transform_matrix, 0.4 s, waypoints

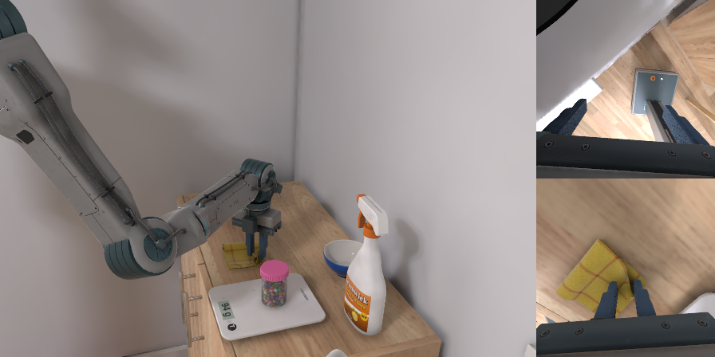R 509 -464 26, 0 0 -100, -1 -100 0, 22. L 342 339 438, 0 0 -100, 0 -100 0, 110. Camera -370 -948 678, 81 42 -41, 46 -89 1
right matrix: 1.000 -0.005 0.000 0.509 -0.005 -1.000 0.000 -0.464 0.000 0.000 -1.000 0.026; gripper: 0.022
left matrix: 1.000 0.000 -0.002 0.342 0.000 -1.000 0.001 0.339 -0.002 -0.001 -1.000 0.438; gripper: 0.110

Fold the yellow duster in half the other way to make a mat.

right matrix: 1.000 -0.004 0.001 0.509 -0.004 -1.000 0.000 -0.487 0.001 0.000 -1.000 0.032
left matrix: 1.000 0.000 -0.001 0.342 0.000 -1.000 0.000 0.339 -0.001 0.000 -1.000 0.438
